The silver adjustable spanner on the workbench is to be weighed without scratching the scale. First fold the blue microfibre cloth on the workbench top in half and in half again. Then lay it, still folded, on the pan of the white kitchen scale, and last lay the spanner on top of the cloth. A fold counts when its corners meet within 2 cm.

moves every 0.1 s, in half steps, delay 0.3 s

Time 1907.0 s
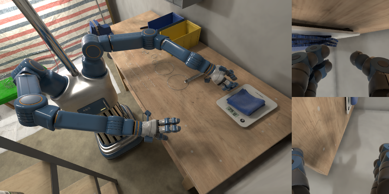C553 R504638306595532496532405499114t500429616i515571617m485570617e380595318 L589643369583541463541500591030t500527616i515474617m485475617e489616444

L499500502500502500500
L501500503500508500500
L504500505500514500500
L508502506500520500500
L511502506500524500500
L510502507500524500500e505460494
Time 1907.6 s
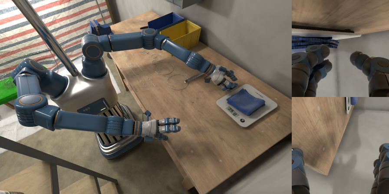C553 R504638306595532496532405499114t500429616i515571617m485570617e380595318 L589644370581541458546500589030t500527616i515474617m485475617e489614445

L509498509500518500500e504470493
L509498509500514500500
L508498506500516500500e501520494
L509498505500520500500e498546490
L509500505501522498500e499554481
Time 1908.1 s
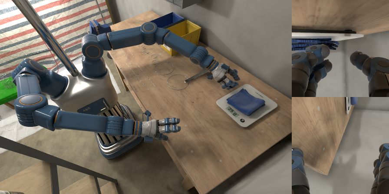C553 R504638306595532496532405499114t500429616i515571617m485570617e380595318 L592644372572541444561500579030t500527616i515474617m485475617e489607444

L507502504501520498500
L505500503498516499500
hold
L499500502
hold
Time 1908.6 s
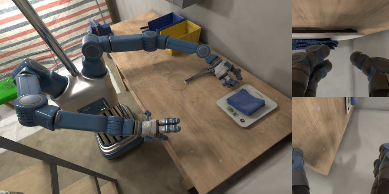C553 R504638306595532496532405499114t500429616i515571617m485570617e380595318 L595644373561541432574500567030t500527616i515474617m485475617e489618439

hold
L500478500t500502500i500498500m500498500
L497454501502498501500
L486442504507494508500
L475444509511486517500
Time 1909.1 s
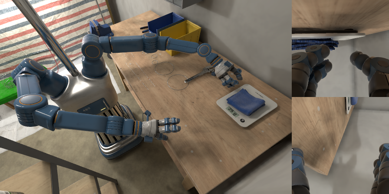C553 R504638306595532496532405499114t500429616i515571617m485570617e380595318 L595643373561541432575500567030t500527616i515474617m485475617e489617439

L466458514516482522500
L461474518516480525500
L461480518516480526500
L462480516516480526500
L462480516514478525500e491442491
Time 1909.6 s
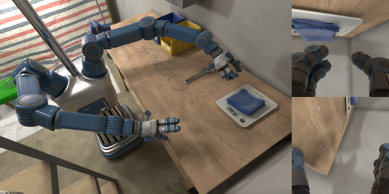C553 R504638306595532496532405499114t500429616i515571617m485570617e380595318 L588631376561556445565503576033t500529616i515473617m485473617e488594446

L464482517511476526500
L467486519509476525500
L468488517508476524500
L468490517503474524500
L471492516500474525500
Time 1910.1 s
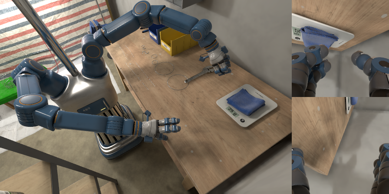C553 R504638306595532496532405499114t500429616i515571617m485570617e380595318 L578626381555576465547507588033t500529616i515473617m485473617e485578444

L475496518500474525500
L476498519500474522500
L477500517498472521500
L477500517495472522500
L479500518493472521500
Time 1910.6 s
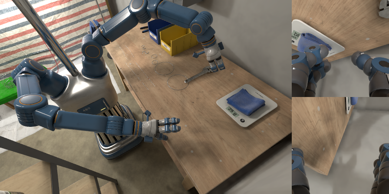C553 R504638306595532496532405499114t500429616i515571617m485570617e380595318 L570625385544587478521513597033t500529616i515473617m485473617e483572442

L481502519492472519500
L482504518492470519500
L481504519494470520500
L482502518494472520500
L484502518492472519500
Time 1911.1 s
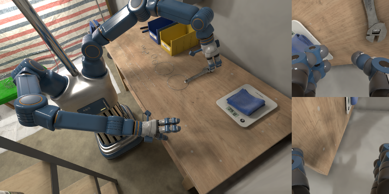C553 R504638306595532496532405499114t500429616i515571617m485570617e380595318 L565625390532593483491521597033t500529616i515473617m485473617e483571441

L484502518492472520500e502508505
L481504519492472520500e503508508
L481504519492472519500e502506510
L482502518493472517500
L485502515494476515500
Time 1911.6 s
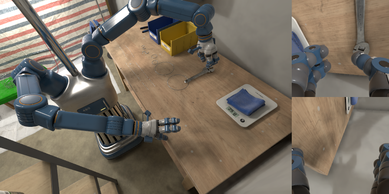C553 R504638306595532496532405499114t500429616i515571617m485570617e380595318 L560626395518597483461523589033t500529616i515473617m485473617e483571442

L489502512496482512500
L495502506498490508500
hold
L498500499
hold
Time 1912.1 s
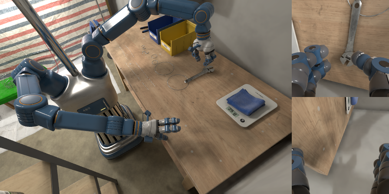C553 R504638306595532496532405499114t500429616i515571617m485570617e380595318 L557627399510598482442520579033t500529616i515473617m485473617e483572444

hold
L500498500498478504500
L500500500495452509500
L500500500493430512500
L499498502492416516500
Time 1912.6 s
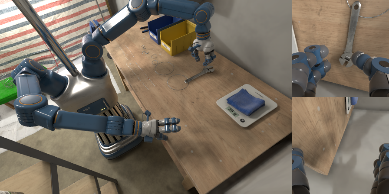C553 R504638306595532496532405499114t500429616i515571617m485570617e380595318 L557627398509598482436520575033t500529616i515473617m485473617e482571443

L499498502491406518500e497492496
L500500500488400519500
L500500500488400519500
L499498502490400519500
L499498502490398519500
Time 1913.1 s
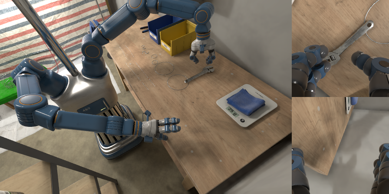C553 R504638306595532496532405499114t500429616i515571617m485570617e380595318 L557627398510598481401511504033t500529616i515473617m485473617e482569442

L500500500490398519500e497492492
L500500500491400518500
L500498500491400518500
L498498499490400519500
L499498502490402519500e497494492
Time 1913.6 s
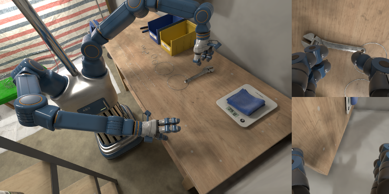C553 R504638306595532496532405499114t500429616i515571617m485570617e380595318 L557627398510598481439491421033t500529616i515473617m485473617e481565439

L499500502491408518500
L499500502492420516500
L498498499493436512500
L500498500495450509500
L500500500497472505500
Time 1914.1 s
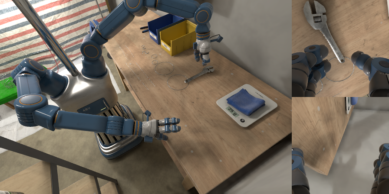C553 R504638306595532496532405499114t500429616i515571617m485570617e380595318 L557627398510598481523480405033t500529616i515473617m485473617e480563436

hold
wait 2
Lt500502501i500498501m500498501
Lt500512505i500488504m500487504
Lt500528505i500472504m500472504
Lt500537501i500465501m500462500
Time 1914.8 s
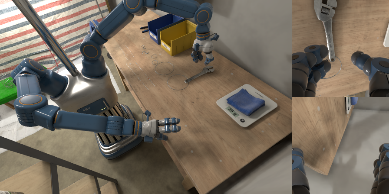C553 R504638306595532496532405499114t500429616i515571617m485570617e380595318 L557627398510598481546479414033t500529616i515473617m485473617e480562435

Lt500533496i500468497m500469497
Li500478496m500478496
Li500487496m500488496
Lt500505498
hold
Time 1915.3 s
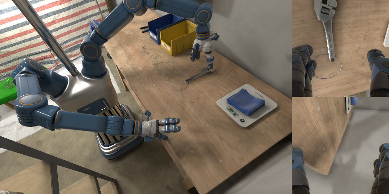C553 R504638306595532496532405499114t500429616i515571617m485570617e380595318 L557627398510598482546479414103t500564619i515439621m485438620e480562435

L501508503t500497500i500504499m500504499
L502526505t500489500i500510500m500510500
L503542508t500489500i500511500m500512500
L502550510t500490499i500510499m500511499e508520511
L502550510500498500500t500490499i500510499m500510499e510522512
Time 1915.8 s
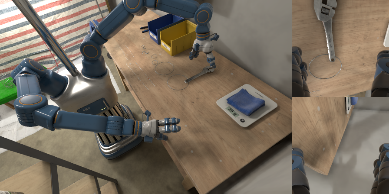C553 R504638306595532496532405499114t500429616i515571617m485570617e380595318 L557628399510598481546479414114t500570616i515433618m485432618e480563435

L503550508t500490499i500510499m500511499
L503546508t500489499i500512498m500512498
L501540507t500488497i500512496m500513496
L502528505t500488495i500513494m500513494
L500512504t500487493i500514494m500513494
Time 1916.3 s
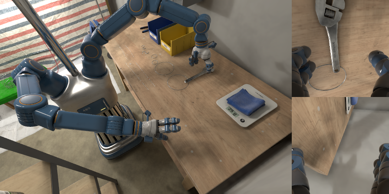C553 R504638306595532496532405499114t500429616i515571617m485570617e380595318 L558642401510598482547479414083t500554616i515448617m485449617e483569437

Lt500488494i500513495m500512495
Lt500488496i500511497m500511497
Lt500499500i500500499m500500499
Lt500494497i500505498m500505498
Lt500496499i500503500m500503500
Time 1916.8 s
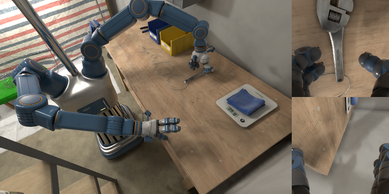C553 R504638306595532496532405499114t500429616i515571617m485570617e380595318 L558647402510598482547479414047t500537609i515466610m485467610e483570438

L499498497t500494498i500504499m500504499
Lt500498500i500501500m500501500
L500500500t500498499i500502499m500502499
Lt500495498i500505499m500504499
Lt500499500i500501500m500501500
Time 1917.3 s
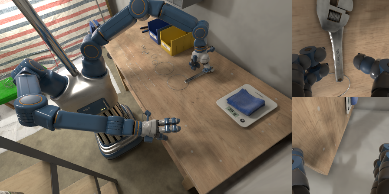C553 R504638306595532496532405499114t500429616i515571617m485570617e380595318 L558647402510598482546479414035t500529607i515471609m485472609e483570438

L500502500t500497500i500502500m500502500
L506512501t500502502i500499501m500499501
L512524504500502500500
L510532503
L504528502
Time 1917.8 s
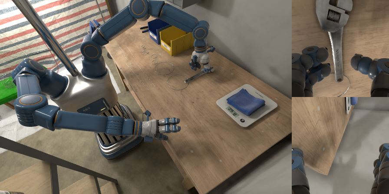C553 R504638306595532496532405499114t500429616i515571617m485570617e380595318 L558647402510598482547479414030t500527607i515474609m485474608e484571437

L500516500t500501500i500499500
Lm500499500
hold
hold
L499500502
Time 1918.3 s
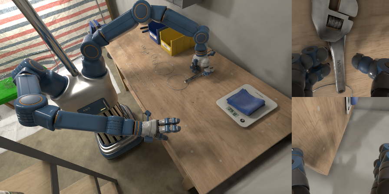C553 R504638306595532496532405499114t500429616i515571617m485570617e380595318 L560654402510598482546479414033t500529608i515473609m485473609e485575437

L499504502
L499506502
L500506500
L500506500
L500506500
L500508500
L500510500
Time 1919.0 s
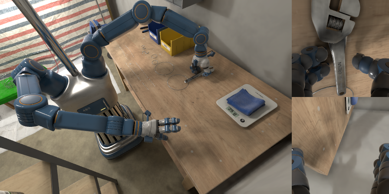C553 R504638306595532496532405499114t500429616i515571617m485570617e380595318 L560655402510598482546479414034t500529608i515473609m485472609e486576437

L500500500
Lm500500501
hold
hold
hold
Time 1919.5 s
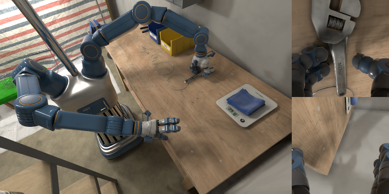C553 R504638306595532496532405499114t500429616i515571617m485570617e380595318 L560655402510598482546480413034t500529608i515473609m485473609e486576436

hold
L500504500t500497500i500502500m500503500
L500508500t500495500i500504500m500505500
L500512500t500495500i500504500
L502514496t500495500i500504500m500505500
L503516495t500495500i500504500m500505500
L502516492t500495500i500504500m500505500
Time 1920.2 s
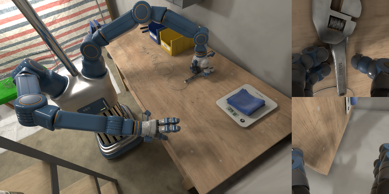C553 R504637306595532496532405499114t500429616i515571617m485570617e380595318 L560655403510598482546480413028t500525608i515475609m485475609e486576436

Lt500495500i500504500m500505500
L503516490t500495500i500504500m500505500
Lt500495500i500504501m500505500
L505514491496500498500t500495500i500499500m500505500
Lt500495500m500501500
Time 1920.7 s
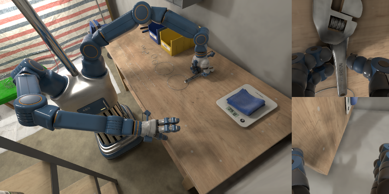C553 R504637306595532496532405499114t500429616i515571617m485570617e380595318 L560655402509598483546481413017t500519608i515479609m485480609e486577436

Lt500498498i500502499m500502499
hold
Li501504499
Lt500498499i501504499m500503499
hold
L501514494
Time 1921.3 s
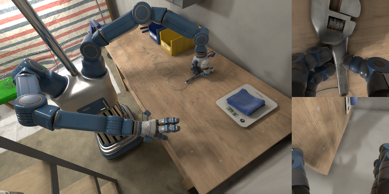C553 R504637306595532496532405499114t500429616i515571617m485570617e380595318 L560655402510598483546480414012t500515607i515479609m485482609e486577436

L501510494
L501508494
L501504494
L500502496
L500498496
L502496496
L501494498
L500490500t500497498i500505497m500504497
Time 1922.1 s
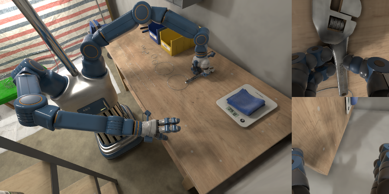C553 R504638306595532496532405499114t500429616i515571617m485570617e380595318 L560655402510598482546480414011t500515608i515480610m485482610e486576436

L500488500m500505497
L500486500t500496497
L498482499i500505498
L498478499t500495496
L499472502t500494496i500505498m500505497
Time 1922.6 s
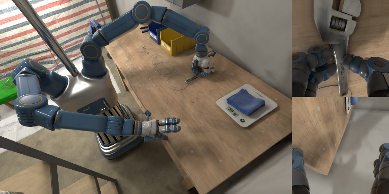C553 R504638306595532496532405499114t500429616i515571617m485570617e380595318 L560653401510598482546479414011t500515608i515481609m485483609e486576436

L499472502
L499482502
Lt500492495i500506497m500506497
hold
Lt500491493i500506496m500506496
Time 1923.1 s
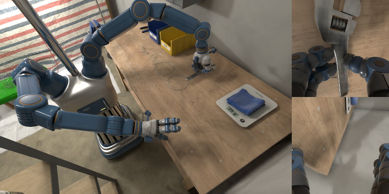C553 R504638306595532496532405499114t500429616i515571617m485570617e380595318 L560648401510598482546479414010t500516608i515482609m485484609e484573436

L500494500
L504476493t500490492i500507496m500507496
L508458484
L512446473497498496500
L517446464495494493500t500489491i500508496m500508495
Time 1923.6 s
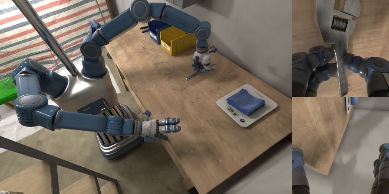C553 R504638306595532496532405499114t500429616i515571617m485570617e380595318 L561646401510598482546479414009t500515609i515483609m485484609e484572435

L523454451489488487500
L525466441482484482500t500488490i500508495m500509494
L527474435479480480500e496490495
L530476434477480479500t500487489i500508495
L532480435477480479500
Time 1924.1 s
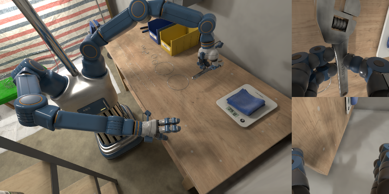C553 R504638306595532496532405499114t500429616i515571617m485570617e380595318 L566634389520595475550468420009t500516609i515483609m485485609e484569430

L533484434476480481500t500486488i500509495m500509494
L535490433475480482500
L536494435472482485500t500485487i500510494m500510493
L536500440473484488500
L536502444472484490500
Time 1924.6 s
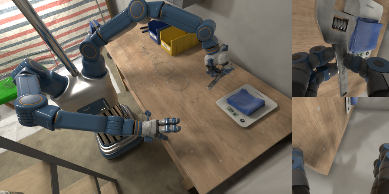C553 R504638306595532496532405499114t500429616i515571617m485570617e380595318 L575630371542582462556443440009t500515609i515483609m485485609e484570425

L535506446473486490500e511536467
L534508448475488491500e512540461
L535508451474488493500e510546460
L533508454474488493500
L526506464480492494500
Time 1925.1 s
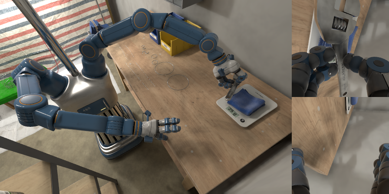C553 R504638306595532496532405499114t500429616i515571617m485570617e380595318 L585631355555567449557426464009t500515609i515483609m485485609e487580417

L518504474487494495500t500485485
L509500487491496495500
L501500498496498498500
hold
hold
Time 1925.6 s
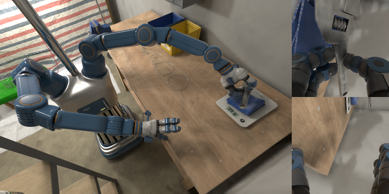C553 R504638306595532496532405499114t500429616i515571617m485570617e380595318 L591634346561556444556419481009t500515609i515483609m485485609e489591410

L501506498498500499500
L501514498496502498500
L501520498495502497500
L500518500
L498514499
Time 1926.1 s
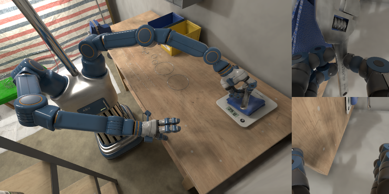C553 R504638306595532496532405499114t500429616i515571617m485570617e380595318 L591635346561554443555419482009t500515609i515483609m485485609e489592410

L498512499
L497510501
L499506502t500485487m500511493
L499504502
L498506499
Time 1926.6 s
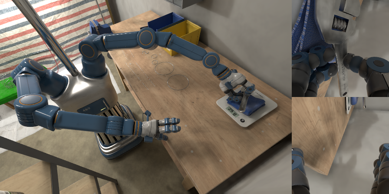C553 R504638306595532496532405499114t500429616i515571617m485570617e380595318 L591640345561553442555418483009t500515609i515483609m485485609e490596410

hold
L499500502
hold
hold
L500500500i500510494
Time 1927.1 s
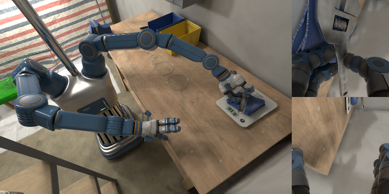C553 R504638306595532496532405499114t500429616i515571617m485570617e380595318 L591641345561553442555418483008t500516610i515484609m485486609e490597410

Lt500490490i500506496m500506495
Lt500500496i500499499m500498498
L499496502t500507499i500494501m500493500
L499494502t500508499m500492501
L499494502i500494501m500492501
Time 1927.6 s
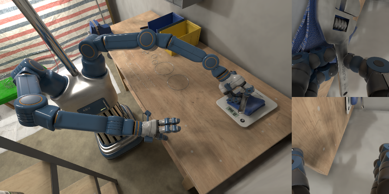C553 R504638306595532496532405499114t500429616i515571617m485570617e380595318 L591642345561553442555418483009t500516609i515484608m485485609e490597410

L497496501i500495501m500496501
L500496500i500495501
hold
hold
hold
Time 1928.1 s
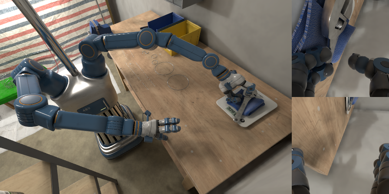C553 R504638306595532496532405499114t500429616i515571617m485570617e380595318 L591640345562553442554418483023t500524608i515477609m485478609e490596410

Li501499500
Li501500500
hold
Li500501500
hold
